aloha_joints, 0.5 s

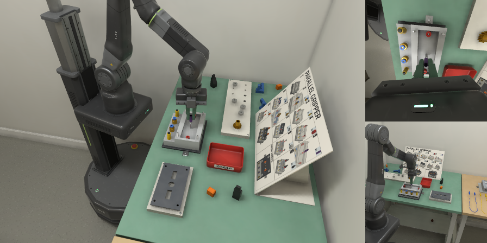R joints -2 24 100 0 56 68, 464 -50 105, 0 0 -100, 91 41 0, 10. Torso joints 430. Base. Camera 773 -735 774, -33 65 -68, 89 45 -1
[-0.039, 0.423, 1.745, -0.002, 0.972, 1.190, 0.10, 0.430, 0.000, 0.000, 0.000]

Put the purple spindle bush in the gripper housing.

[-0.044, 0.443, 1.760, -0.002, 0.937, 1.194, 0.00, 0.430, 0.000, 0.000, 0.000]
